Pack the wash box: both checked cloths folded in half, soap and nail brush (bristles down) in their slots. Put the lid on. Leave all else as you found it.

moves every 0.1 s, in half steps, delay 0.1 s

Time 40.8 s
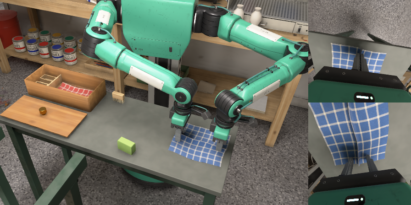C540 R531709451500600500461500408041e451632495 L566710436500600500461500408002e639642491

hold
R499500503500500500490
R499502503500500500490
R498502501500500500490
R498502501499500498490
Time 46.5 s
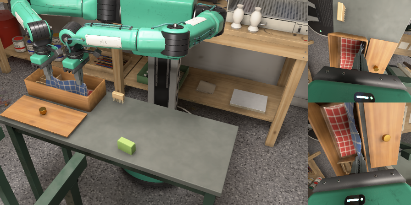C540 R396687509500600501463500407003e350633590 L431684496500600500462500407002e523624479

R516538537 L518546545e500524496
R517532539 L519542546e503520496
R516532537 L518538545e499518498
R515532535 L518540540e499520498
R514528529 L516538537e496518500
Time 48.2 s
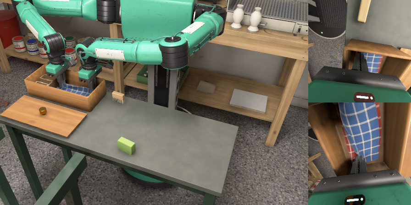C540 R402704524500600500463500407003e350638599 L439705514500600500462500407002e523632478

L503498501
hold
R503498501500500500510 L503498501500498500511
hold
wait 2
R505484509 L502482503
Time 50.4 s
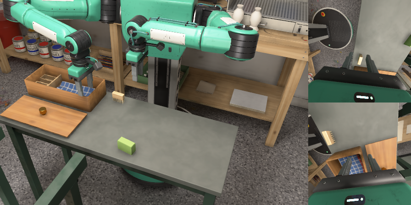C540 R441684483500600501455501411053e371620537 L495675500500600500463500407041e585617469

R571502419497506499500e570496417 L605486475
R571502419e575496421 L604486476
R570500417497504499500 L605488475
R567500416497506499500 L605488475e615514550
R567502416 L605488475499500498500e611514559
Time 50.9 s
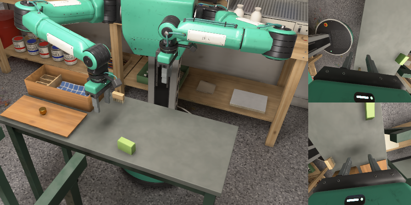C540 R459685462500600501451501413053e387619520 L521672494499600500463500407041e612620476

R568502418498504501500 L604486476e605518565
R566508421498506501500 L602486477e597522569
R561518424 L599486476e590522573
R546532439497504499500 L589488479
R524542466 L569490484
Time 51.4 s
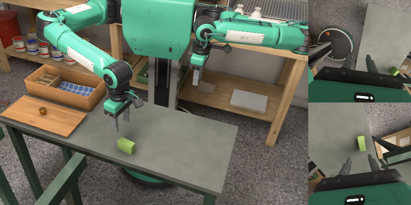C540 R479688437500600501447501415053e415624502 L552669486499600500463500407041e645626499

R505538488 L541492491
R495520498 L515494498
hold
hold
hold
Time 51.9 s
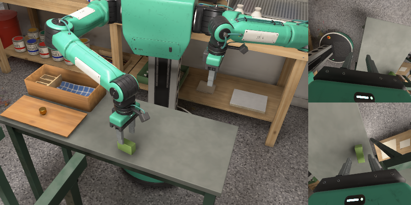C540 R481695434500600500446500416053e417628501 L560668484499600500463500407041e650628504

hold
hold
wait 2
L497498502
R497498502 L495498503
hold
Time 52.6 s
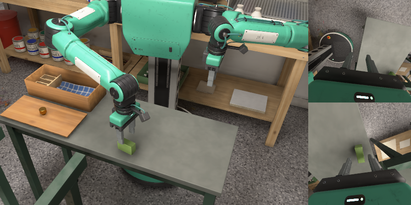C540 R481695434500600500446500416053e417628501 L560668484500600500463500407041e649628503

hold
hold
R498514501500498500500
R498530501500496500500
R498534501500496500500
R498530501
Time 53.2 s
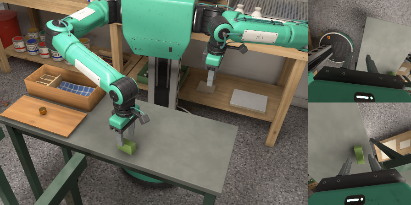C540 R481698434500600500448500415053e417629501 L560668484500600500463500407041e649628503

R499524503
R497516504
R497506504
R499500503
hold
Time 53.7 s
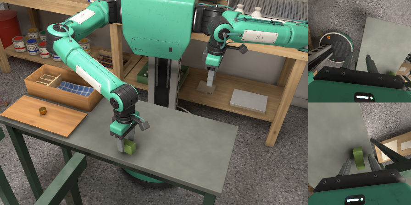C540 R481704434500600500448500414053e417633500 L560668484500600500463500407041e649628503

hold
hold
R498498501500498500463
hold
hold
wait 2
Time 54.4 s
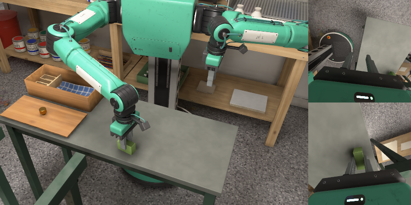C540 R481704434500600500449500414025e417633500 L560668484500600500463500407041e649628503

hold
R493482508
R485454518
R470436533
R452438553
R438446565
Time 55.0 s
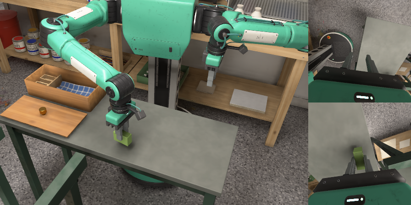C540 R474693441500600500449499414025e408626505 L560668484499600500463500407041e649628503

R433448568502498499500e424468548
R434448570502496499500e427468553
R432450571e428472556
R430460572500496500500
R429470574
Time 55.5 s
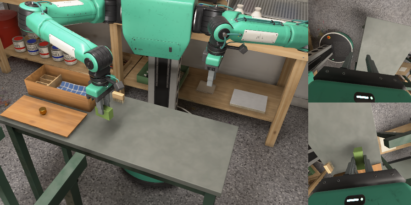C540 R458681457500600499451499413025e390619518 L560668484499600500463500407041e649628503

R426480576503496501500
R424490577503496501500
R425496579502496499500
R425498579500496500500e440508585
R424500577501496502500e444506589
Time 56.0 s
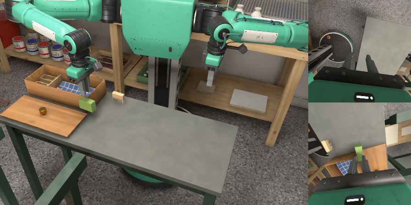C540 R438677478501600499454500411016e370618539 L560668484500600500463500407041e649628503

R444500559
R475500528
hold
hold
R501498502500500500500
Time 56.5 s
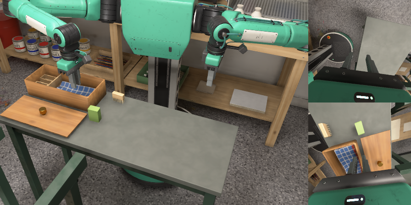C540 R428678488500600500456500410016e362620553 L560668484500600500463500407041e649628503

hold
R501498502500500500537
R510504494503498510500
R524510486508496523500
R535512480512496530500
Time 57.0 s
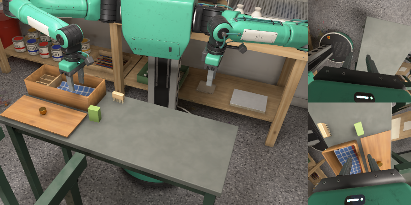C540 R430678487495600502457499410053e363619550 L559667484500600500463500407041e649628503

R537512479513496532500
R534512479513496532500
R533512481512496530500
R533512481512494530500e583472428
R533510481512494530500e595460433
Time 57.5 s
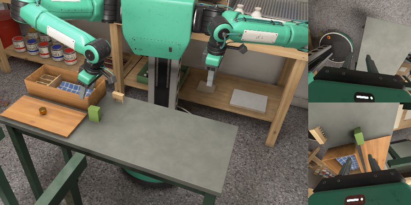C540 R439683481465593514461499408053e381614527 L560668484500600500463500407041e649628503

R534510479512496530500e601462439
R532512480512496530500e605472443
R525520484512496530500e597492448
R516530488512494530500
R506542494507496521500
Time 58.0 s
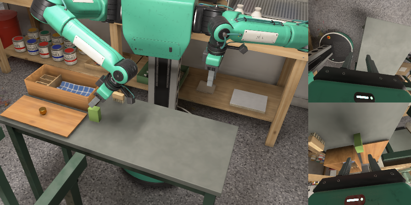C540 R448688475437574523466500406053e412607508 L560668484500600500463500407041e649628503

R498552501503498510500
R493552504
R490546506
R488536507
R487526505
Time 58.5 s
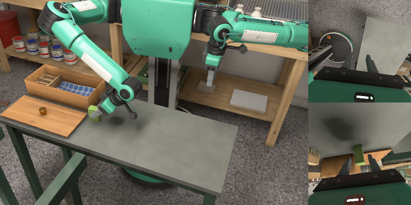C540 R446702475433571524466500406053e415615505 L560668484500600500463500407041e649628503

R491516505500500500500
hold
hold
hold
hold
R497498502500500500463
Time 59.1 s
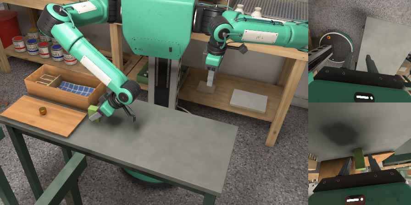C540 R446704475433571524466500406053e414616504 L560668484500600500463500407041e649628503

hold
hold
hold
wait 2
R501496502499500498500
R501488502497500495500
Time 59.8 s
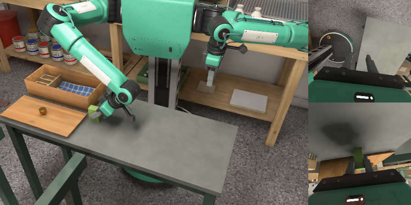C540 R445704475433571524466500406026e414616505 L560668484500600500463500407041e649628503

R498482501496500489500
R500482500493500479500
R501486497489500472500
R502492495489500467500
R502494492489500467500e448500529
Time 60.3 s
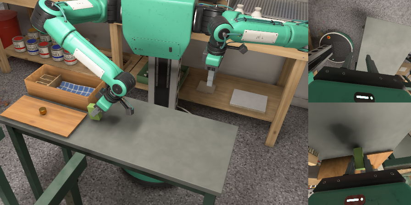C540 R446700474447583518467500406026e403613511 L560668484500600500463500407041e649628503

R505496488488500466500
R506496485488500466500
R505498484488500466500
R505498481488500466500
R506498478488500466500
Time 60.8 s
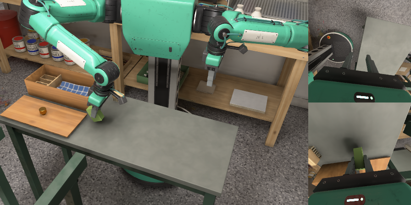C540 R448700470477597508467500406026e388617520 L560668484500600500463500407041e649628503

R506498478488500466500
R508500477487500464500
R509500479487500464500e460530532
R507500480488500466500e466530529
R507500480488500466500e467536528
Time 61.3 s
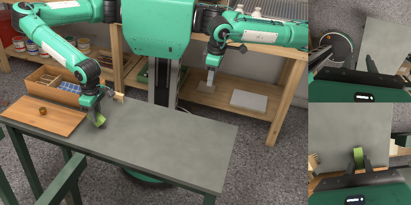C540 R450700464507600497466500406026e379623527 L560668484500600500463500407041e649628503

R505502481488500466500
R505502481488500466500
R505502484488500466500
R507504487487500464500
R506506490487500464500
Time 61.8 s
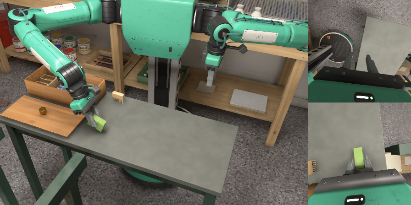C540 R452701458539591486466500406026e370634535 L560668484500600500463500407041e649628503

R503508494488500466500
R503510496488500466500
R501510497490500471500
R500510500494500485500
R501510502
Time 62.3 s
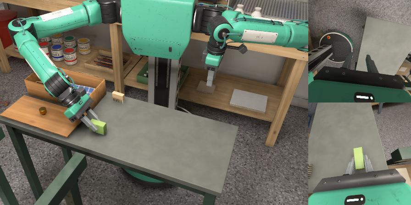C540 R452703456565572477466500406026e364648544 L560668484500600500463500407041e649628503

R502508503
R501504502500500500521
hold
R501500502
hold
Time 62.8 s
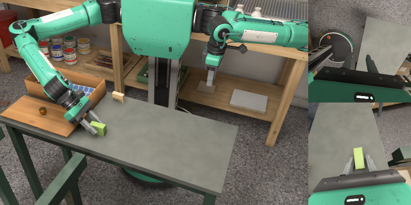C540 R452705456567571476466500406047e364650545 L560668484500600500463500407041e649627503

R499498503503500505506
R499496503507500517500
R499496503509500527500e519452464
R499496503511500533500
R498494501511500533500
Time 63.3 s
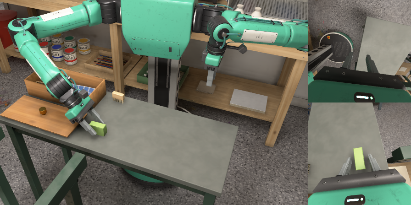C540 R452705456555581480467500406053e367641538 L560668484500600500463500407041e649628503

R498496501511500533500
R497496502511500533500
R497496502511500533500
R498496501511500533500
R499496503511500533500
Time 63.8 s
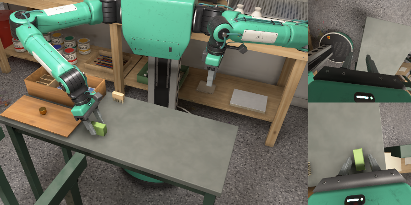C540 R452705456528596491467501406053e377631527 L560668484500600500463500407041e649628503

R497496504511500533500
R497496502510500531500
R497496502509500527500
hold
R499498503500500504500
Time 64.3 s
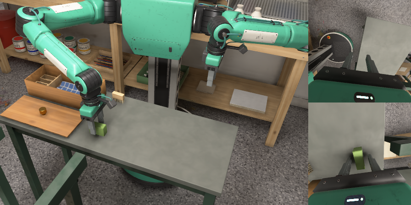C540 R451704456502600500466500406053e386625519 L560668484500600500463500407041e649628503

hold
hold
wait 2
R499498503500500500463
hold
hold
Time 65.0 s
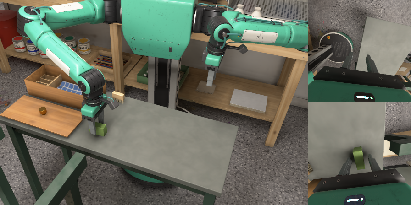C540 R451704456500600500466500406045e387624519 L560668484500600500463500407041e649628503

hold
R498496501
R495472507
R487442517e487468519
R471426535e472460536
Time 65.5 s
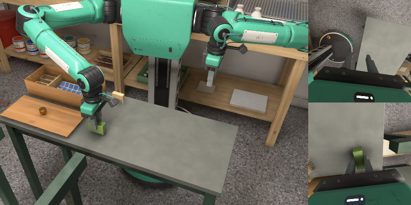C540 R450698457500600500466500406025e385620521 L560668484500600500463500407041e649628503

R458424551e458466551
R448428562e449470563
R443434566502502499500e448474571
R439448571e446484576
R433464577e447496581
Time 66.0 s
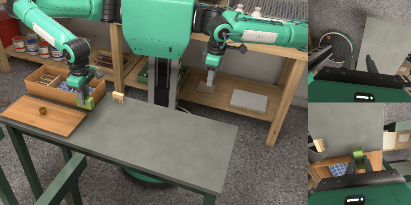C540 R438681472500600499466500406025e374613535 L560668484500600500463500407041e649628503

R431482580
R430494583
R430498583500502500500
R428500584
R430500583503502501500e462528604
